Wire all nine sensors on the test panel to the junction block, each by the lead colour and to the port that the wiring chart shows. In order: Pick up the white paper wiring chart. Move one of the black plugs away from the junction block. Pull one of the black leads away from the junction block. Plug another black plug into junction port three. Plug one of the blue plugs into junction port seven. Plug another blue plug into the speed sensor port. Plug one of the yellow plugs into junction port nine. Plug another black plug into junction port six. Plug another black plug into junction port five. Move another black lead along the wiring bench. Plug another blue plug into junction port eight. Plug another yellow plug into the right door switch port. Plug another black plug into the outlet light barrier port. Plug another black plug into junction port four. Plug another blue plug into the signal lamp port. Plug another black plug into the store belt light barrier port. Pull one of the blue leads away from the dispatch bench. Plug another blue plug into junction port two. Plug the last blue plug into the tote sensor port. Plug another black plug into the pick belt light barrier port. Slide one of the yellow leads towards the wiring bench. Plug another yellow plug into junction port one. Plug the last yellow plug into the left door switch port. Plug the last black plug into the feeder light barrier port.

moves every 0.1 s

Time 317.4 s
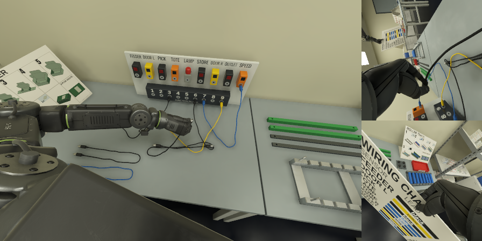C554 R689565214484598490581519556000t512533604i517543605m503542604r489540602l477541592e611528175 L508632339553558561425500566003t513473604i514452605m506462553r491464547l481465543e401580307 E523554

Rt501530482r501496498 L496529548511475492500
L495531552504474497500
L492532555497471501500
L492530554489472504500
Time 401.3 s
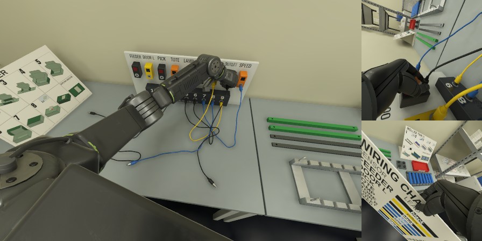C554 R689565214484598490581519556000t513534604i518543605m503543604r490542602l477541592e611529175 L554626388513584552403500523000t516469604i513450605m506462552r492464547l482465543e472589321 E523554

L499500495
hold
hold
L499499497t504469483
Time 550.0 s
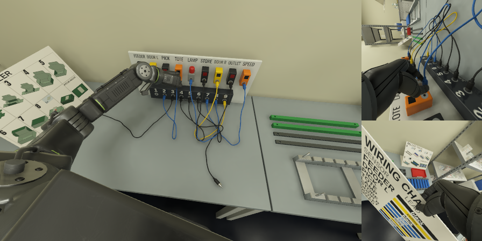C554 R690533223484598489578519559000t512533604i517543605m503543604r489540602l477541591e611508197 L497626394524568569406500533002t514471604i513449604m505462553r491464547l482465543e422594312 E520554

L499499503501505500500
L499500504
L499500505
L499499505
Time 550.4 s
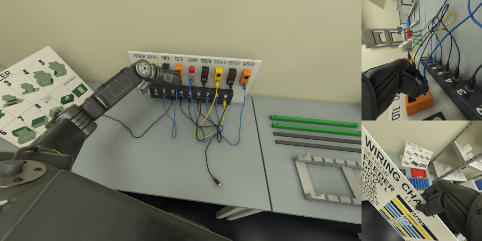C554 R690533223484598489578519559000t512533604i517543605m503543604r489540602l477541591e611508197 L497627395527568569407499536002t514471604i513449604m505462553r491464547l482465543e425594313 E520554

L499499505t501488496
L498499505
L498500504
hold
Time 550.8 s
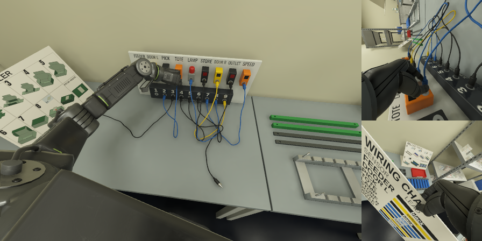C554 R690533223484598489578519559000t512533604i517544605m503543604r489540602l477541591e611508198 L497626397527568569407500537002t514470604i513449604m505462553r491464547l482465543e426593314 E520554

hold
hold
hold
Rm500497499
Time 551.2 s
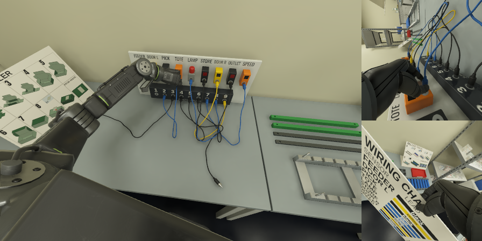C554 R690533223484598489578519559000t512533604i517544605m503543604r489540602l477541591e611508198 L497627397527568569407500536002t514470604i513449605m505462553r491464547l482465543e426593314 E520554

Lt499487495i502514495
Lt501477490i504523490
Lt502471485i506528485
L499500504
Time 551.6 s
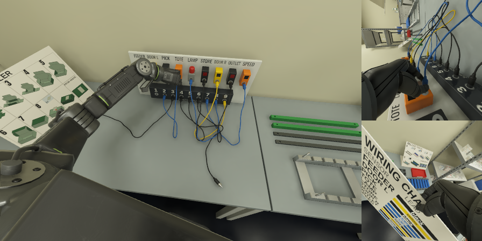C554 R690533223484598489578519559000t512533604i517544605m503543604r489540602l477541591e611508198 L497627397527568569407500536001t514470604i514450605m505462553r491464547l482465543e426593314 E520554

L499500507t502471485i505529484
L499500509i506529484
L498500511
hold
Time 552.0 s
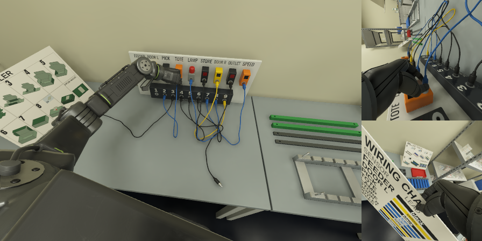C554 R690533223484598489578519559000t512533604i517544605m503543604r489540602l477541591e611508198 L497627399527568569407499537000t515469603i514449605m505462553r491464547l482465543e428593316 E520554

L498500508500500499500
Lt499473486
L499501507
hold
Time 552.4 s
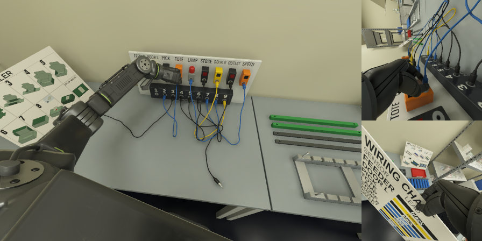C554 R690533223484598489578519559000t512533604i517544605m503543604r489540602l477541591e611508199 L497626400528568568407500537000t516468603i513449605m505462553r491464547l482465543e429593317 E520554

hold
hold
Lt498473486i506530483
hold
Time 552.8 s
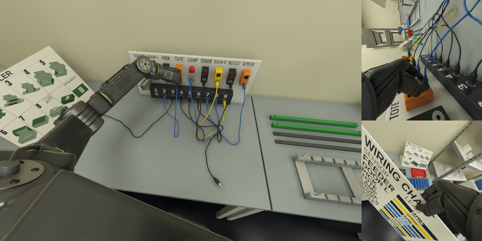C554 R690533223484598489578519559000t512533604i517544605m503543604r489540602l477541591e611508198 L497627400527568568407500537000t516468603i513449605m505462553r491464547l482465543e429593317 E520554

hold
hold
L498500501t497474486
L499500499
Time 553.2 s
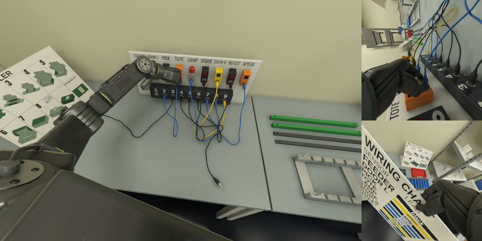C554 R690533223484598489578519559000t512533604i517544605m503543604r489540602l477541591e611508198 L497626400527568568407500537000t515468603i513449605m505462553r491464547l482465543e429593316 E520554

L499500497
L500500495
hold
hold
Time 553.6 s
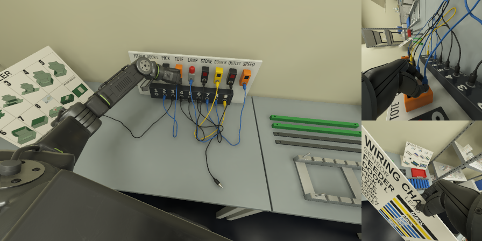C554 R690533223484598489578519559000t512533604i517544605m503543604r489540602l477541591e611508197 L497627398527568569407500536001t514469603i513450605m505462553r491464547l482465543e428593314 E520554

L499499496
hold
hold
hold
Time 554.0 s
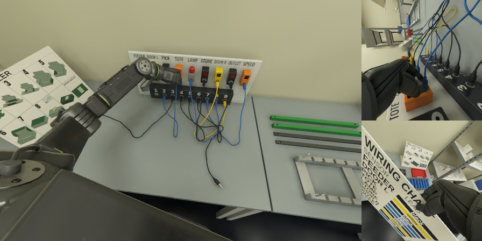C554 R690533222484598489578519559000t512533604i517544605m503543604r489540602l477541591e611508197 L497627398527567569407500536001t513469603i513450605m505462553r491464547l482465543e427593314 E520554

L500499499t499485494i503516493
L500499501t501500500i500501500
L500499502t500501500i500499500
L500499502t500501500i500498500
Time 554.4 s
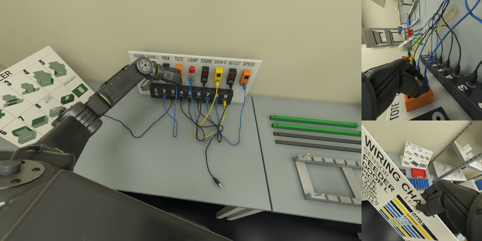C554 R690533223484598489578519559000t512533604i517544605m503543604r489540602l477541591e611508197 L498627399527567569407500537004t514472604i513448605m505462553r491464547l482465543e428593315 E520554

Lt499501500i500498500
Lt499502500i500498500
Lt499506500i500495500m500501503r500502502l500501502
L498498498t499508500i500497500r500501502
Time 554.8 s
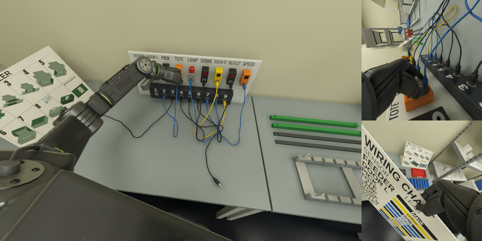C554 R690533223484598489578519559000t512533604i517544605m503543604r489540602l477541591e611508197 L498627399527568569407500537008t513474604i513445605m505462554r491464548l482465543e429593315 E520554

L497491494t499505500m500501506r500502505l501502505
L496484488i500499500m500501506r500500504l500501502
L496482480499499500500m500500503r500500503
L496486471498499501500m500500502r500500502l500500501
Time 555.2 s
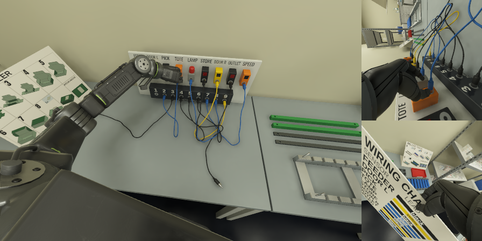C554 R690533223484598489578519559000t512533604i517544605m503543604r489540602l477541591e611508197 L497622395526568569407500536013t512479604i513443605m505464560r491465553l481467547e425592314 E520554

L497496458495500502500m500500502
L497506446493500502500m500500502r500500502e468497482
Rm501496497r502494497 L497513438491500503500l501500501
L498516437491500503500l500500501
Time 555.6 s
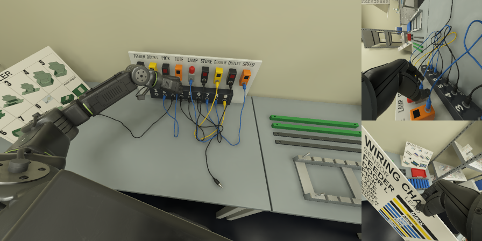C554 R690533223484598489578519559000t512533604i517544605m503543604r489540602l477541591e611508197 L496624377523574564406499535014t512479604i513442605m505464562r491465554l482467548e414591308 E520554

L498514446492500503500r500501501l500500501
L498511458493500502500l500500501
L498507475
Ll501500501
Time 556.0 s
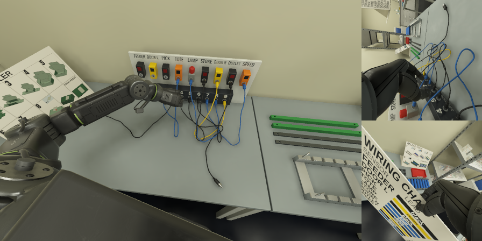C554 R690533223484598489578519559000t512533604i517543605m503543604r489540602l477541591e611508197 L496628364521578559406499535014t512479604i513442605m505464562r491466555l482467549e407591303 E520554

L499501496
hold
hold
hold
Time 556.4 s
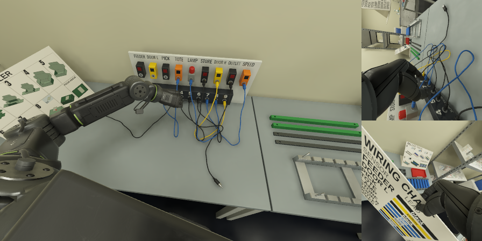C554 R690533223484598489578519559000t512533604i517543605m503543604r489540602l477541591e611508197 L496628364521579558406500535014t512479604i513442605m505464562r491466555l482467550e407591303 E520554

L499499500
L504499502502499499500e503500503
L514497506505498497500e507499508
L527494511509496494500e513498513
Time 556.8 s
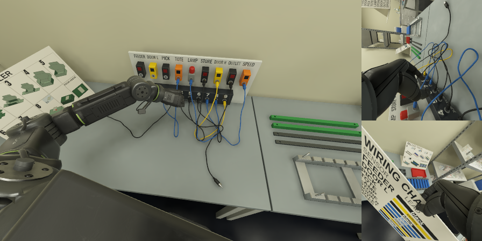C554 R690533223484598489578519559000t512533604i517543605m503543604r489540602l477541591e611508197 L498628365522577560406500534014t512479604i513442605m505464562r491466555l482467550e408591304 E520554

L540488513514497491500e518496518
L554480511518499487500e524493523
L567472503521504482500e528488528
L577465488523513478500e532483531
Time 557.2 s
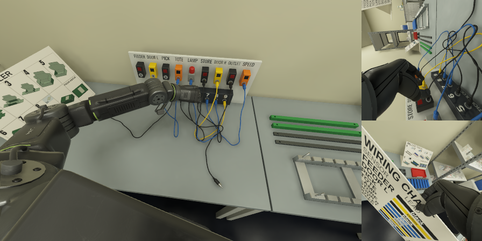C554 R690533223484598489578519559000t512533604i517543605m503543604r489540602l477541591e611508197 L518620369532558575406508534014t512479604i513442605m505464562r491466555l482467550e415589311 E520554

L581463468523524477500e534477533
L577466445521535478500e535470533
L565478424517546484500e535463532
L544495410512554493500e534456530
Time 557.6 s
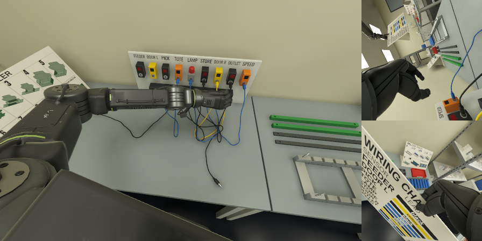C554 R690533223484598489578519559000t512533604i517543605m503543604r489540602l477541591e611508197 L545609350571529564431516570014t512479604i513442605m505464562r491466555l482467550e426581321 E520554

L517516406508558505500e532454526
L488533414504557517500e530452522
L464543432503552526500e526454517
L448544452502544532500e523457513
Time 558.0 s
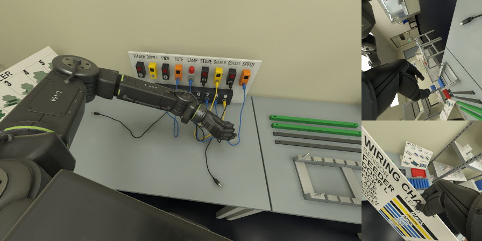C554 R690533223484598489578519559000t512533604i517543605m503543604r489540602l477541591e610508197 L542620321590541513484503599013t512479604i513442605m505464562r491466555l482467550e435566329 E520554

L444539470503535532500e519464509
L450529485502525527500
L464518493502516519500
L480509498501508511500
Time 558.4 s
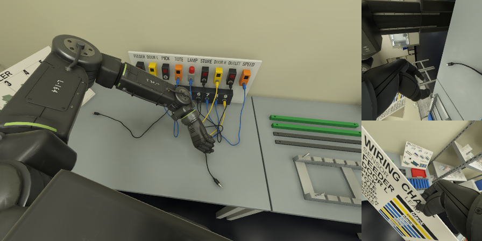C554 R690533223484598489578519559000t512533604i517543605m503543604r489540602l477541591e611508197 L528630315577563492510500599013t512479604i513442605m505464562r491466555l482467550e440556331 E520554

hold
hold
L498499499
hold
hold
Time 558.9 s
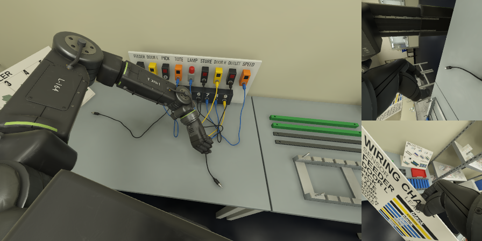C554 R690533223484598489578519559000t512533604i517543605m503543604r489540602l477541591e611508197 L526631315574567490513500599013t512479604i513442605m505464562r491466555l482467550e441555331 E520554

L502507491500505500500
L506516483499511500500
L510530473499518501500
L513541468498521501500
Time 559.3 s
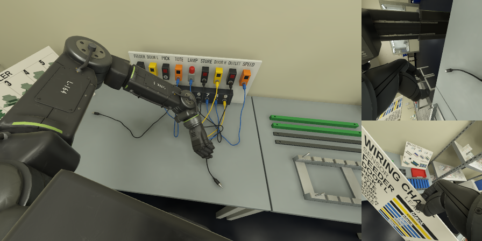C554 R690533223484598489578519559000t512533604i517543605m503543604r489540602l477541591e611508197 L528635310572567482524501597013t512479604i513442605m505464562r491466555l482467550e447559332 E520554

Rt500530483m500497499 L513551467499522501500
L512553469499520500500
L509547474499516500500
L506536480499511500500
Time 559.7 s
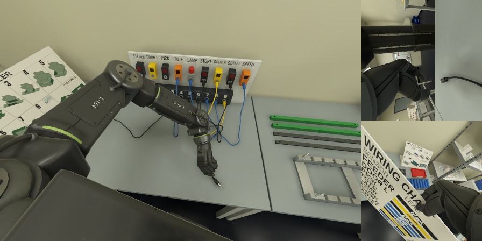C554 R690533223484598489578519559000t512533604i517544605m503543604r489540602l477541591e610508197 L532653299565567464546503589013t512479604i513442605m505464562r491466555l482467550e462573328 E520554

L503522488500506500500
hold
hold
hold
